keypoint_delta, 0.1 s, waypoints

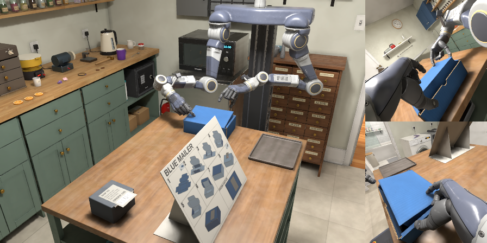R 36 712 1539, 69 72 6, 14 -4 -99, 50, tips 15 3 125, 17 92 125, 6 44 73, -10 41 64, -21 39 58. L 221 676 1571, -52 83 -22, 74 56 37, 51, tips 15 -2 125, 15 -92 125, 7 -43 74, -10 -41 66, -21 -39 60. Base. Camera 1685, -1 45 89, 100 2 0

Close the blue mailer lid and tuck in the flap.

R498503494492500517503502510t500499500i496499500m500500501r500500501l500500502 L452495483562512519547540495t501500500i500500500m500500500r500500500l500500500 B500500500
